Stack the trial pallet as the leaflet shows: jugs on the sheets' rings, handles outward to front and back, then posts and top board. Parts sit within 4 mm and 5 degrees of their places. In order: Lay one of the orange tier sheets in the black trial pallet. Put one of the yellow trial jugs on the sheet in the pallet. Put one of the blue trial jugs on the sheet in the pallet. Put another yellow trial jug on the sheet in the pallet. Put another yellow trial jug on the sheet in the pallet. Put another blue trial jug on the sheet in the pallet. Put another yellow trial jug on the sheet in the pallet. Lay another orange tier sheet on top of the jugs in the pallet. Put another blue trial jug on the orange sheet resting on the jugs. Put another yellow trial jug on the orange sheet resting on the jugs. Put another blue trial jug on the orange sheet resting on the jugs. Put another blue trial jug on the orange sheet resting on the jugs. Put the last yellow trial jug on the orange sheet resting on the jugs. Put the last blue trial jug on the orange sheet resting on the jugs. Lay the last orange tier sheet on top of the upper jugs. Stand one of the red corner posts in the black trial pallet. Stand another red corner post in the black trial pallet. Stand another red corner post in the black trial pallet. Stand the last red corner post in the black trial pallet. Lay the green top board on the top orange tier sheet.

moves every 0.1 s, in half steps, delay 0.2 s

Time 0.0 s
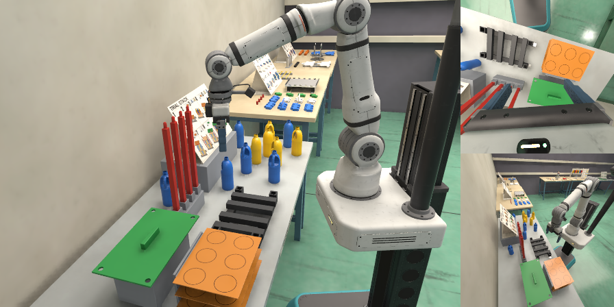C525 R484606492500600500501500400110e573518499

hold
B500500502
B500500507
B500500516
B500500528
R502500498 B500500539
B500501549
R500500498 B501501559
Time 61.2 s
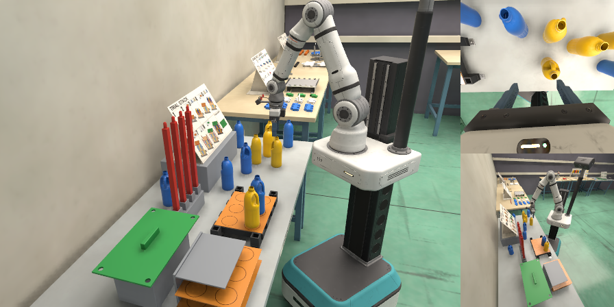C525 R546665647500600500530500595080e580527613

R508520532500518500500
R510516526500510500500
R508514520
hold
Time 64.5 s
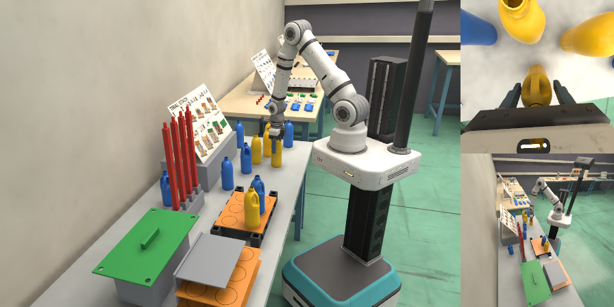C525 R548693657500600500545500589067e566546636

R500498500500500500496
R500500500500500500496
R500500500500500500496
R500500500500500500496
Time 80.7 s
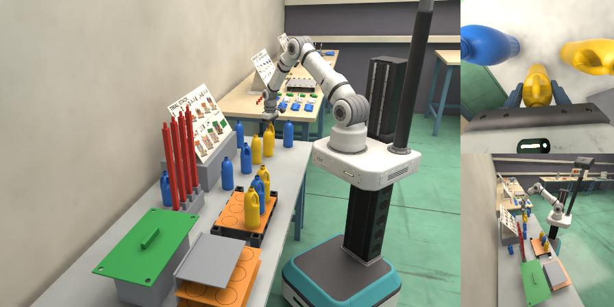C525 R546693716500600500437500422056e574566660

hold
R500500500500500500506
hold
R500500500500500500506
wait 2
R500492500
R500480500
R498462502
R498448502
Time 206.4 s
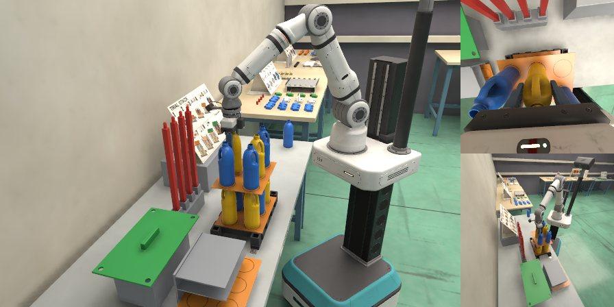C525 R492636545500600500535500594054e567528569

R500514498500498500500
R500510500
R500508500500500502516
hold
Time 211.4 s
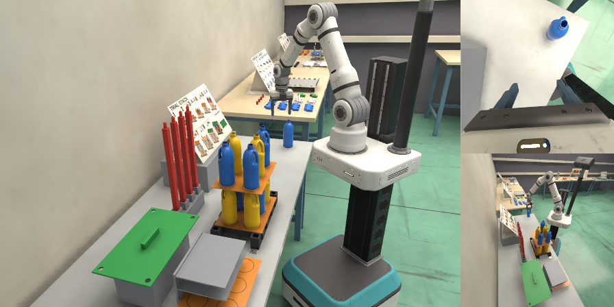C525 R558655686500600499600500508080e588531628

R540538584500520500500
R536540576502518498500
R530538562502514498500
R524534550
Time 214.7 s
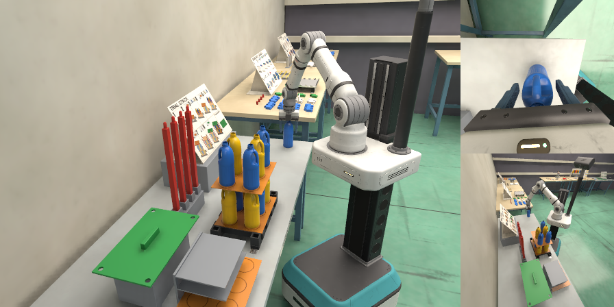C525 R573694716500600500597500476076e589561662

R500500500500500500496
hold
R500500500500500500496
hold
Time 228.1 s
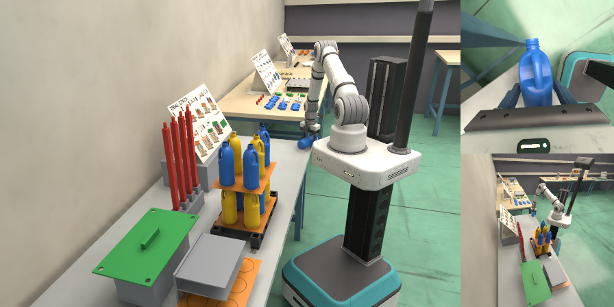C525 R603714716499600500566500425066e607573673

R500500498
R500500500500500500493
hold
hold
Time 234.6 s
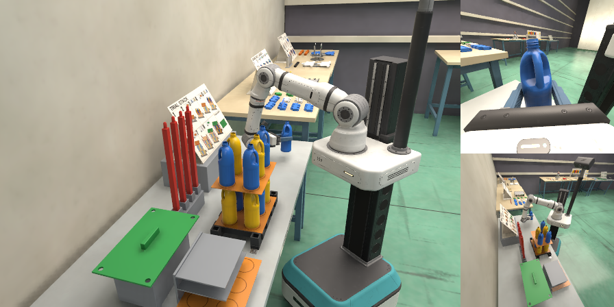C525 R567687683594509534535490407054e536593644

R486524502510492498500
R498534502
R500536500
R500528500500500500500
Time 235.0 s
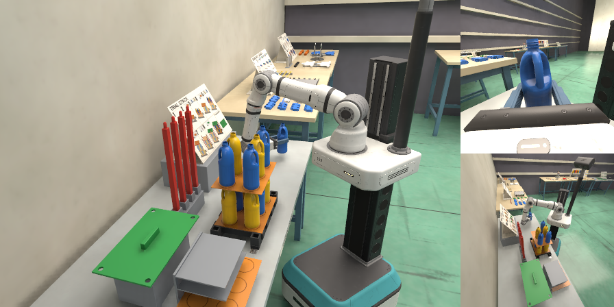C525 R562689683590501543543500410054e533600641

R500518498
R500508500
hold
hold
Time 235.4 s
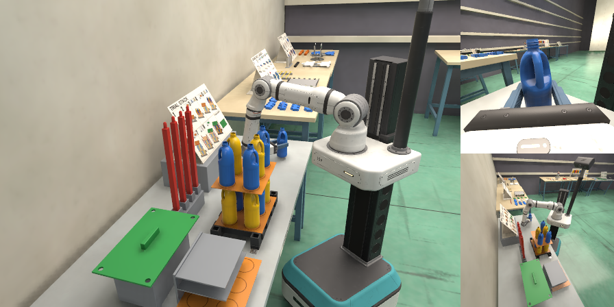C525 R562695683590500543543500410054e532605641

hold
R500502500
R500504500
R500506500
R500508500
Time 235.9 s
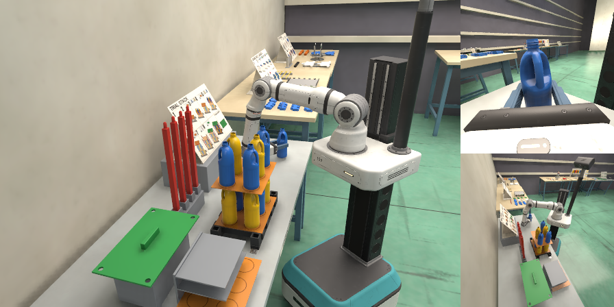C525 R562696683590501543543500410054e532606641

R500508500
R500506500500500500532
hold
hold
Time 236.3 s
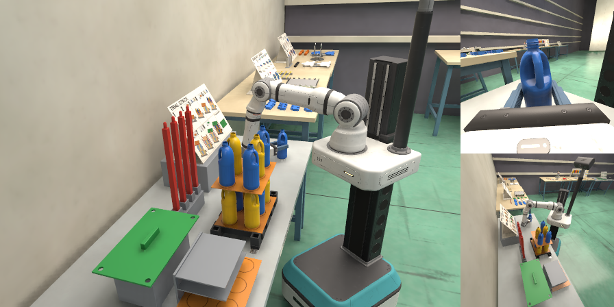C525 R562697683590500543543500410054e532607641

hold
hold
hold
hold
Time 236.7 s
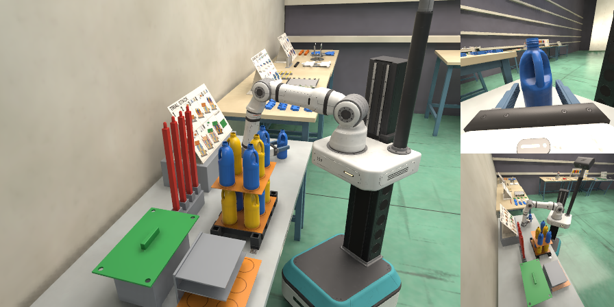C525 R562697683590500543543500410080e532608641

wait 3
R500496500498500504500
R500494500496500508500
R500488500494500514500
R502488500492500518500
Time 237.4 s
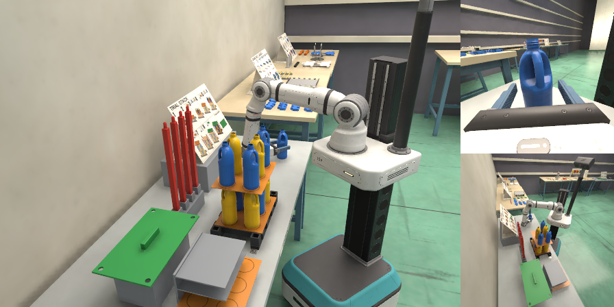C525 R562697683590503543543500410086e532605641

R502484502490498524500
R502482502486498528500
R500478502484496530500
R498476500484494532500
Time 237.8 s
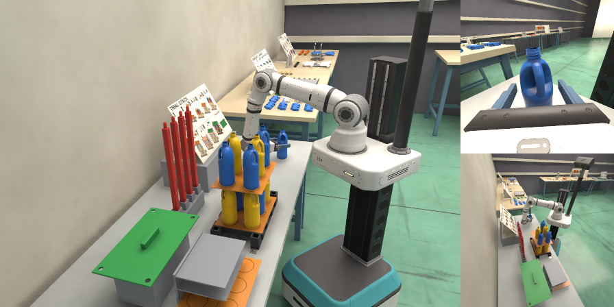C525 R563694683588518543544501410086e533597641

R498476500484494532500
R498478500484494532500
R498482500482492530500
R498482500482492530500
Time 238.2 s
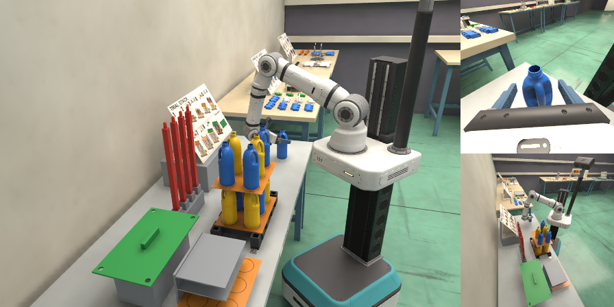C525 R562689683578545543548501412086e541575639

R498482500482492530500
R498484500482492532500
R496486500480492530500
R496488500480492530500
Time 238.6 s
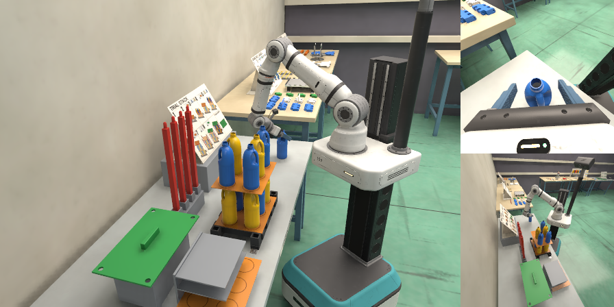C525 R562686683566563541553500415086e547563637

R496492500480492530500
R496494498480492530500
R496496496478492528500
R496498496478492528500
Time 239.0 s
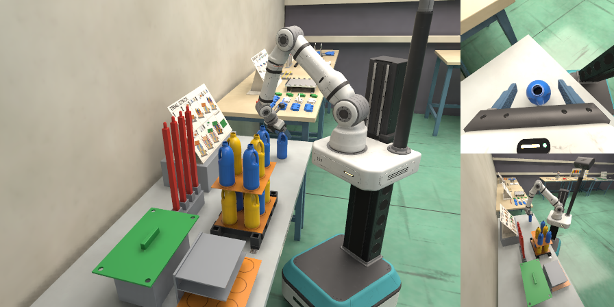C525 R561684683545583533558500419086e560550636

R494500498480492526500
R494500498480494526500
R496500496482496522500
R498502498484496520500
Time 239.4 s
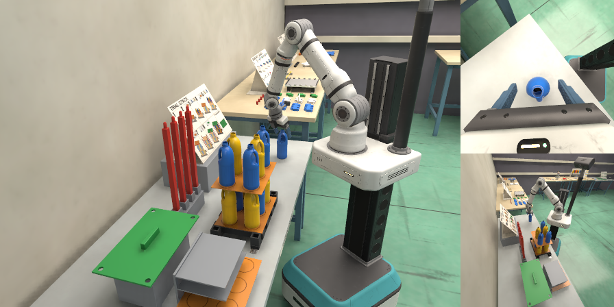C525 R560683682529593523562500422086e567545637

R498502498486496518500
R496500498488498516500
R496500496488498514500
R496500496488498514500
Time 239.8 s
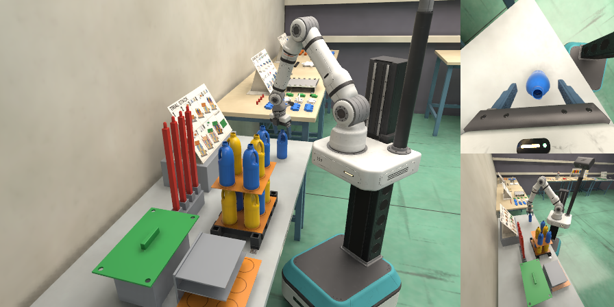C525 R559684682515598513564500423086e574543639

R498500498488498514500
R500500498490498512500
R498500498492500510500
R496500498492500508500
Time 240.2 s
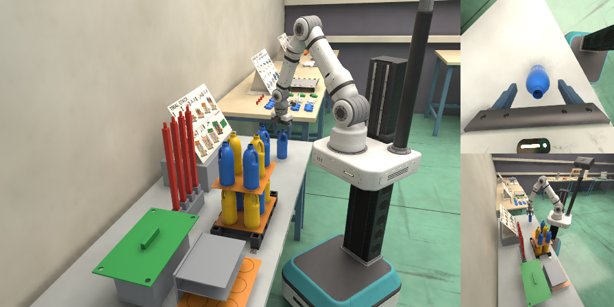C525 R559683681505600504565500424086e578543641

R498500498494500506500
R500502500496500504500
hold
R500500500
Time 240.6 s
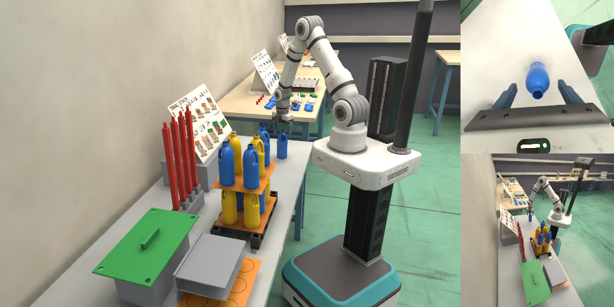C525 R558683681500600501565500424086e579543642

hold
hold
R500506500
R500514500
R500526500
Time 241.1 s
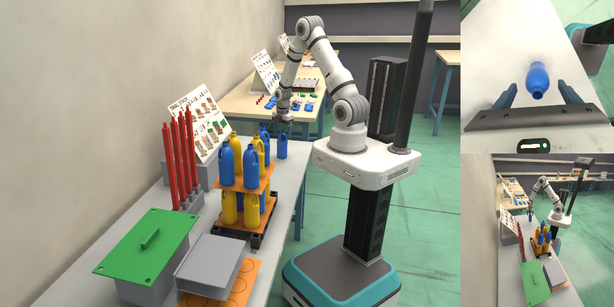C525 R558684681500600500565500424086e580543642

R502534500
R502538500
R500534502
R500526500
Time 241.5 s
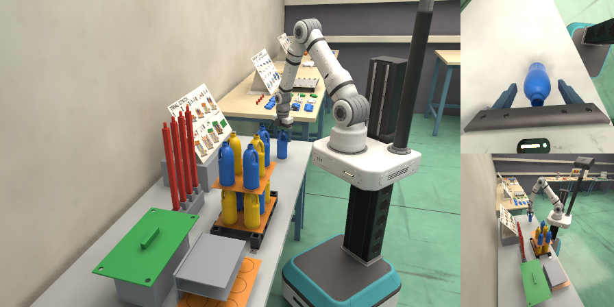C525 R558689681500600500565500424086e578546645

R502518498
R502508498
hold
hold
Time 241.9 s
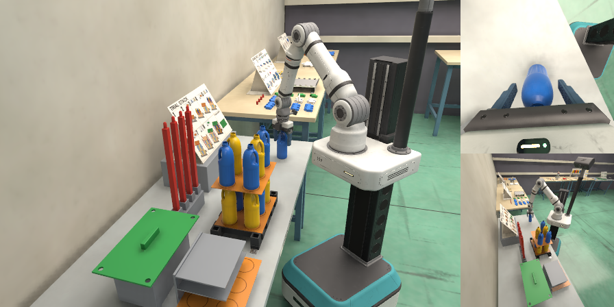C525 R559695681500600500565500424086e576550648

R500500500500500500495
hold
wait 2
R500500500500500500495
hold
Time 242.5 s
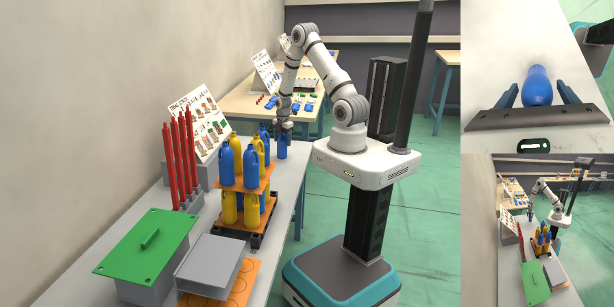C525 R559695681500600500565500424081e576550649

R500500500500500500495
hold
R500498500500500500495
hold
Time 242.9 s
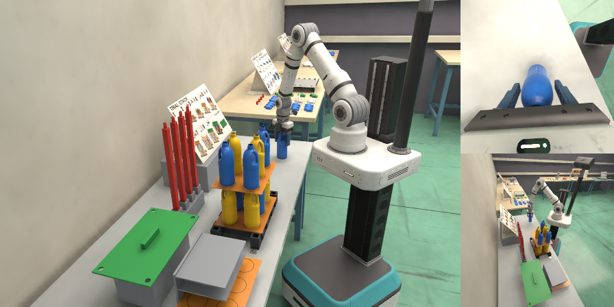C525 R559695681500600500565500424071e576550649

R500500500500500500495
hold
R500500500500500500495
hold
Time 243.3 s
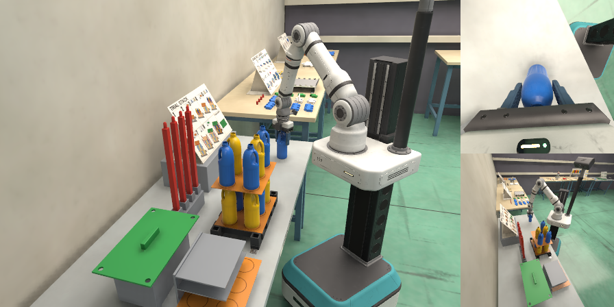C525 R559694681500600500565500424061e576550649

R500500498500500500495
hold
hold
R500500500500500500495
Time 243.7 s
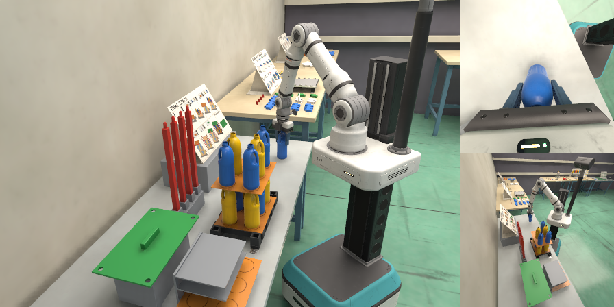C525 R559695681500600500565500424056e576550649

hold
R500500500500500500504
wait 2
R500494502
R500486502
R500476500
R500468498
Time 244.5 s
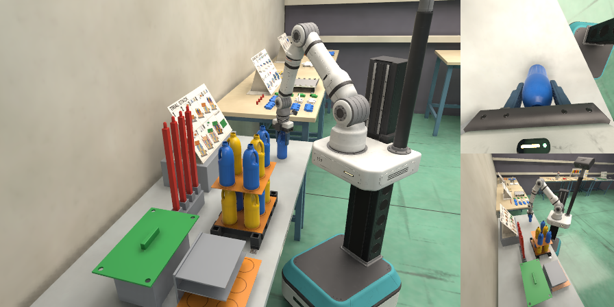C525 R559694681500600500565500424054e577550648

R498456496
R496446492
R490440482500502500500
R484436472500506500500
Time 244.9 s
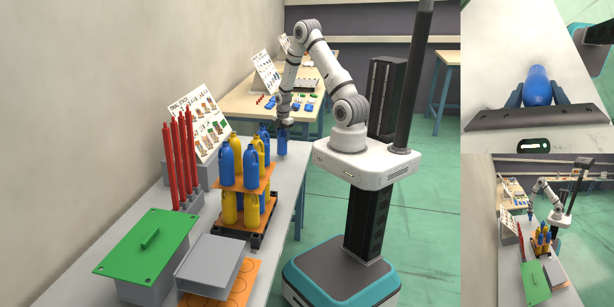C525 R558686680500600500565500424054e579543643

R478432460500512500500
R476430452498516500500
R472434446498520500500
R468440444498522500500
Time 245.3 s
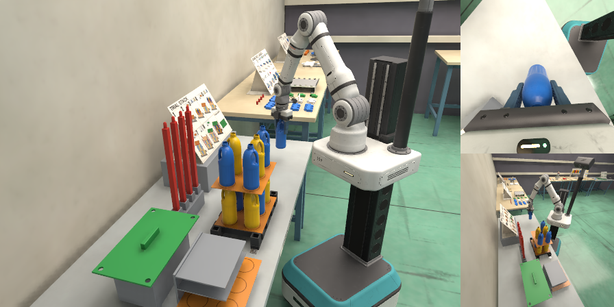C525 R555673674500600501560501420054e582534630

R466446438500522500500
R464452432500522500500
R464458428498522500500
R464460428498522500500
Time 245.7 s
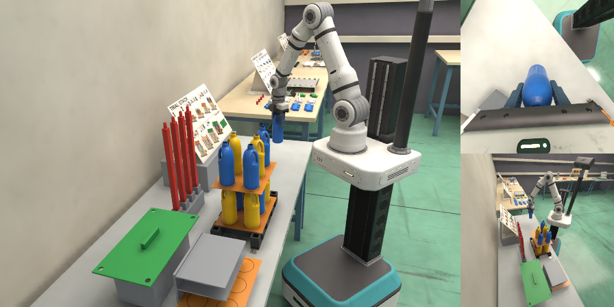C525 R549662664500600500549500413054e583528620

R464460430498522500500
R462460430500522502500
R462462430500522502500
R460464430498520500500
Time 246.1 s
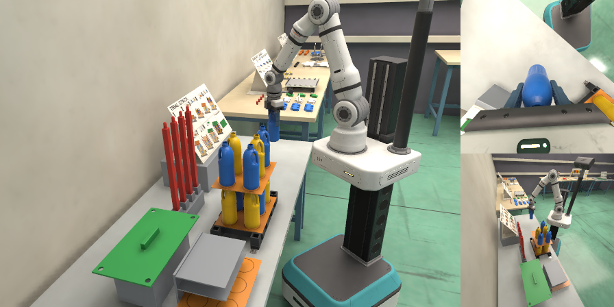C525 R542653649500600500534500406054e585523608

R460464430498520500500
R460462430498522500500
R462460428498522500500
R464460428498522500500
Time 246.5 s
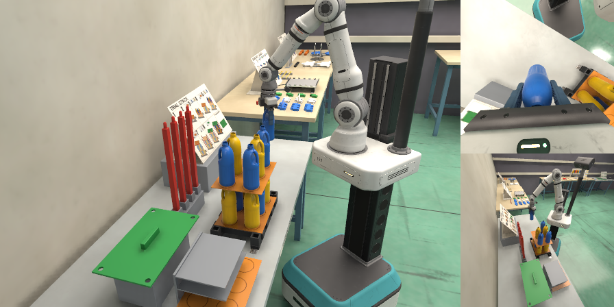C525 R534645635500600500520500402054e588520598

R462460430500522500500
R460460432500522502500
R458460432498522502500
R460462430498522500500
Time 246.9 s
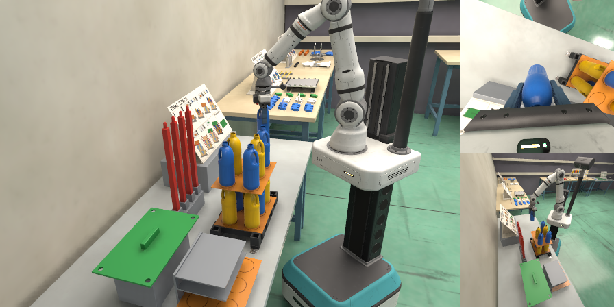C525 R525636618500600501502501400054e592518590

R460466428498522500500
R460472426500522500500
R458480424498522500500
R458486422498520500500
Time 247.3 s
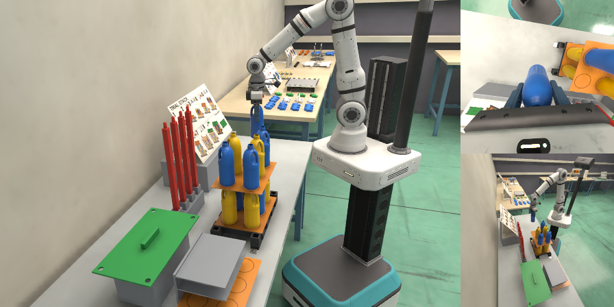C525 R518629605500600501488500401054e593518587

R458490420498520500500
R458492420500518500500
R458498420500512500500
R460506422498506502500
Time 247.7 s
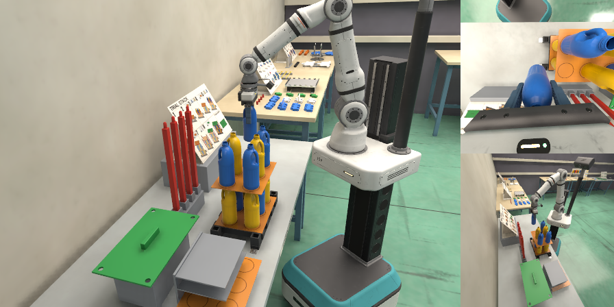C525 R510626589500600500473500404054e589519584

R468516430498504502500
R478526440
R484534456
R490538472
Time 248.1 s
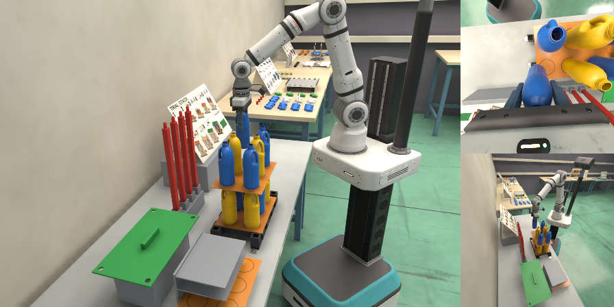C525 R501628572500600500466500406054e580522579

R496536488
R500532498
R500524502
R500516500
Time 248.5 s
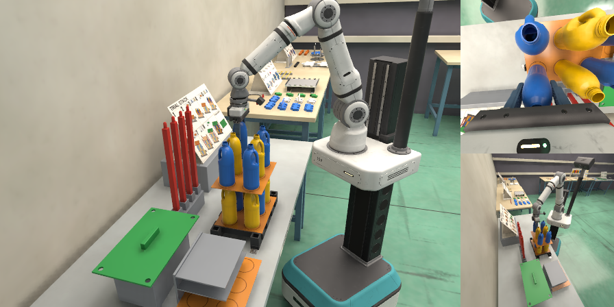C525 R499635567500600500466500406054e575524577

hold
hold
hold
R500502502
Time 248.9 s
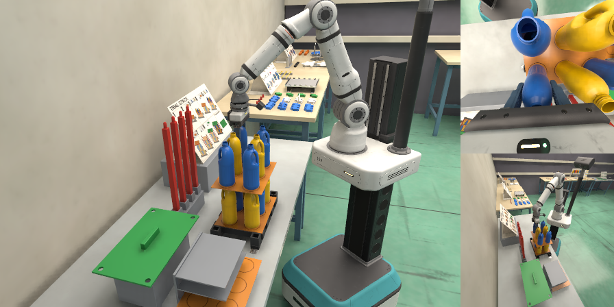C525 R499638566500600500466500406054e574524577

R500506500
R498508500
R498508500500498500500
R500508500
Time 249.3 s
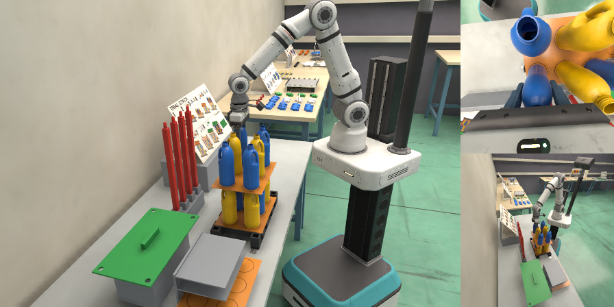C525 R499639567500600500466500406054e573524577

R500506500500500500517
hold
hold
hold
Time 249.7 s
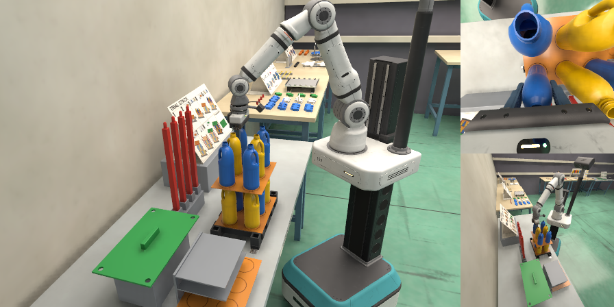C525 R499640567500600500467500406054e572525576

hold
hold
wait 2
R502494500
R502484500
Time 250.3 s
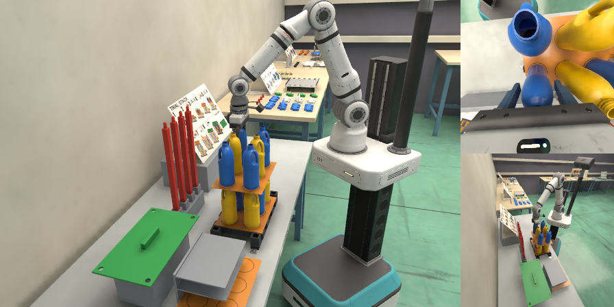C525 R499640567500600500467500406071e572525576

R500474500
R500464500
R500462500
R500464500
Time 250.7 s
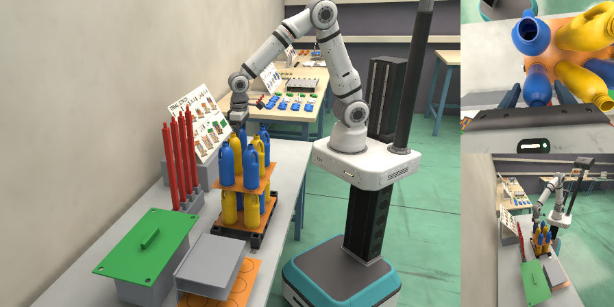C525 R499637567500600500467500406071e574524577

R500472500
R500480500
hold
hold
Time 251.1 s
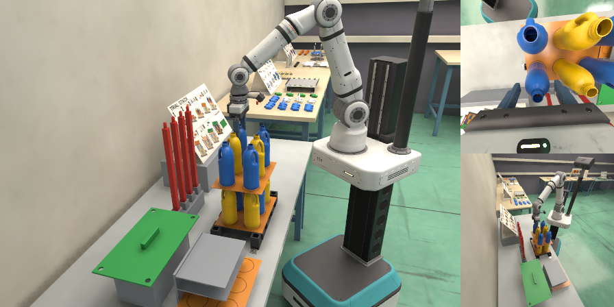C525 R499630567499600500467500406071e578522577

hold
R498490500
R498478500
R498462500
R500452498502498498500
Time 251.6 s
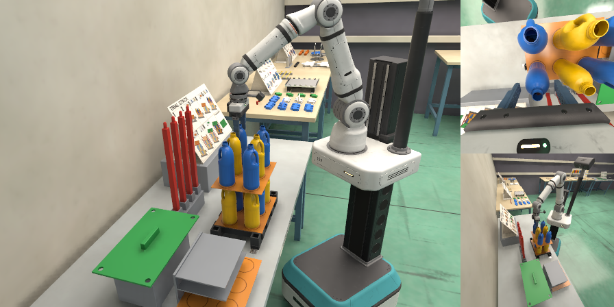C525 R499628566500600500467500406071e579522577

R506440486506494496500
R512436472512488494500
R518442458520482492500
R522456446526478490500
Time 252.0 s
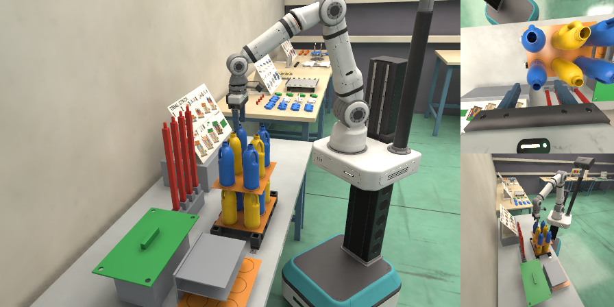C525 R499619566501600502468502405071e582521577

R520472434528474492500
R516484426528474492495
R512490420528474494500
R510492416528476494500
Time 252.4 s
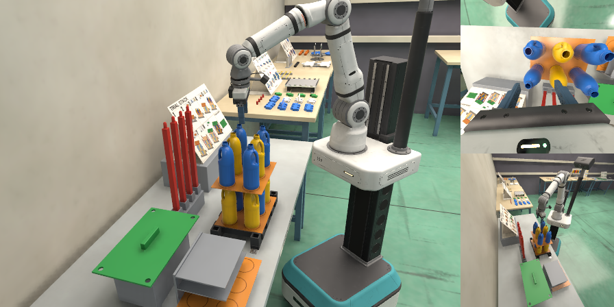C525 R503609555505598519484519403071e584521572

R508494414526476496495
R506496416526474498500
R508500418528474500495
R510502418528474502500
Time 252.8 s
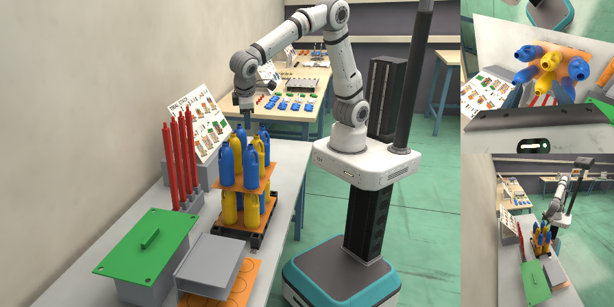C525 R505607535502591541504541409061e578526558

R508508416526474502495
R504512416526474504500
R500518416526474506495
R500522414526474506500
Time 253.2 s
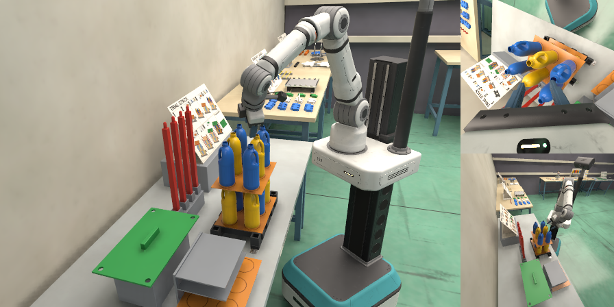C525 R507608518492581558520558421051e575532544

R500524416526474508495
R498526418524472510500
R496528424522472512495
R496530426522472512500
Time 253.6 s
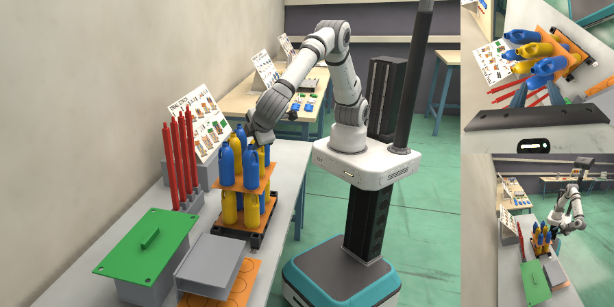C525 R507612500476568569529573438041e573542528

R496534428522472514495
R496542428522472516500
R496546432520472516495
R496550432518472516500
